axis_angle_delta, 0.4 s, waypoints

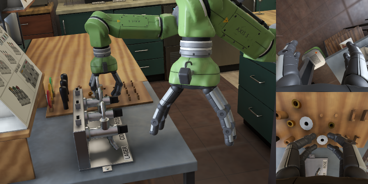R 554 -204 38, 0 0 -100, -100 -3 0, 29, tips 18 -23 146, 18 22 147, -18 22 147, -18 -22 147. L 422 360 169, 11 16 -98, 84 -54 0, 126, tips 18 74 147, 18 -74 147, -18 -74 147, -18 74 147. Base. Camera 607 924 501, -13 -92 -38, -98 17 -7

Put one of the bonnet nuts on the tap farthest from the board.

right position: 0.0 0.0 -1.3; rotation: -0.13 -0.69 -0.71 0.7; gripper: 2.8; thumb: 0.0 0.1 0.0; index: 0.0 -0.1 0.0; middle: 0.0 -0.1 0.0; ring: 0.0 0.1 0.0
left position: 0.0 0.0 0.0
base: 0.0 0.0 0.0
